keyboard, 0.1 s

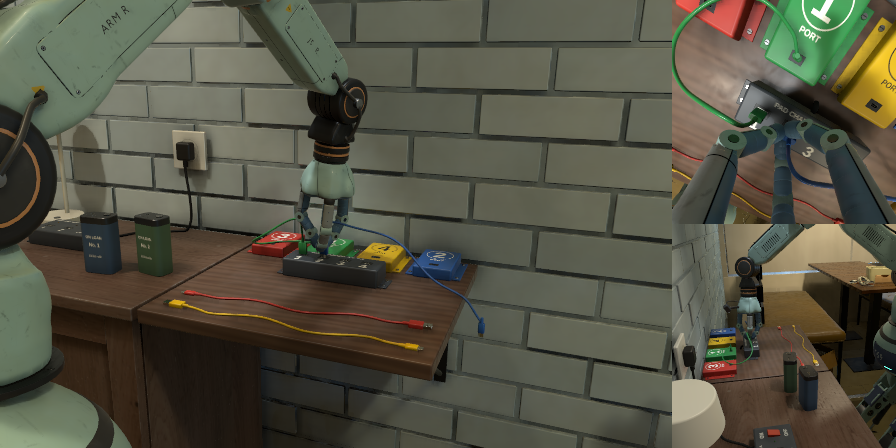R -23 297 977, -10 99 9, 92 13 -37, 1, tips 0 -7 145, 9 3 146, -9 3 146. Base. Camera 1159, 0 26 97, 100 -1 0

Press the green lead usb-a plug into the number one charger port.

> f1 x1
